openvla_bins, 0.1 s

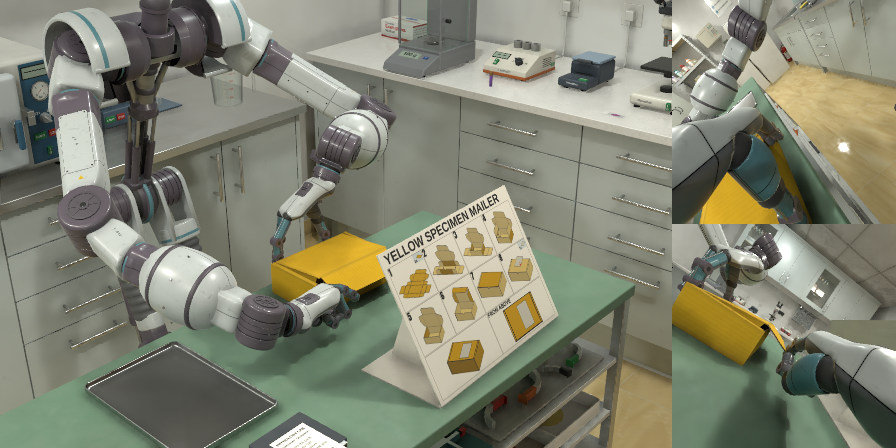R 6 217 1925, 42 58 70, 59 -76 28, 0, tips 44 96 117, 39 136 150, 8 50 80. L -77 58 2147, 9 93 35, 79 -28 55, 119, tips 21 13 152, 30 -127 154, 6 -129 155. Base. Camera 1905, -2 -91 -42

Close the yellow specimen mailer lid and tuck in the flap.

128 124 128 128 128 128 0 128 128 128 128 128 128 128 128 128 128 128 128 128 128 128 255 128 128 128 128 128 128 128 128 128 128 128 128
